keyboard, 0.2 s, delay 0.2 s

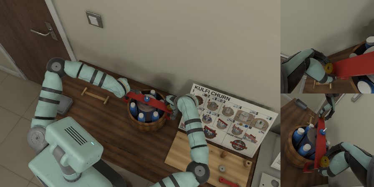R 112 1146 583, 1 100 -1, -53 1 85, 36, tips 13 15 104, 18 64 106, 3 64 106. L -121 1148 693, 1 100 -1, 9 -1 -100, 36, tips 12 -15 104, 18 -64 105, 3 -64 105. Base. Camera 1352, -3 86 50, 100 4 0

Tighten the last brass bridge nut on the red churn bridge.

R> w1 q14 x1 L> q14
